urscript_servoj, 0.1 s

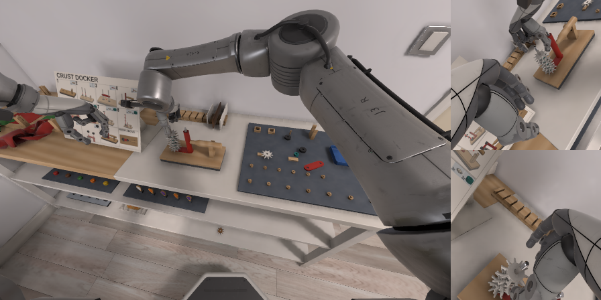R joints 109 12 -92 68 -106 64 -94, 636 220 143, 3 9 -100, 100 4 3, 45, tips 12 9 132, 16 93 133, 6 47 80, -11 43 71. L joints 117 107 -126 108 -55 43 145, 511 407 203, 0 0 -100, -78 62 0, 30, tips 15 -28 135, 26 -74 136, 7 -74 135, -11 -44 71. Torso joints 632. Base. Head 0 46. Camera 136 4 531, 70 0 -72, 0 -100 0
servoj([1.9018, 0.2050, -1.5988, 1.1853, -1.8470, 1.1252, -1.6328]) # right
rq_move(145) # right
set_thumb([0.012, 0.009, 0.132]) # right
set_index([0.016, 0.093, 0.133]) # right
set_middle([0.006, 0.047, 0.080]) # right
set_ring([-0.011, 0.043, 0.071]) # right
servoj([2.0399, 1.8664, -2.2015, 1.8779, -0.9626, 0.7561, 2.5324]) # left
rq_move(182) # left
set_thumb([0.015, -0.028, 0.135]) # left
set_index([0.026, -0.074, 0.136]) # left
set_middle([0.007, -0.074, 0.135]) # left
set_ring([-0.011, -0.044, 0.071]) # left
set_torso([0.632])
set_base([0.000, 0.000, 0.0000])
set_head([0.0024, 0.7970])

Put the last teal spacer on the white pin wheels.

servoj([1.9252, 0.2256, -1.5804, 1.1893, -1.8214, 1.1438, -1.6579]) # right
set_index([0.016, 0.094, 0.133]) # right
set_middle([0.007, 0.047, 0.081]) # right
servoj([2.0401, 1.8668, -2.2013, 1.8786, -0.9636, 0.7562, 2.5333]) # left
set_base([0.000, 0.000, 0.0003])
set_head([0.0035, 0.7967])
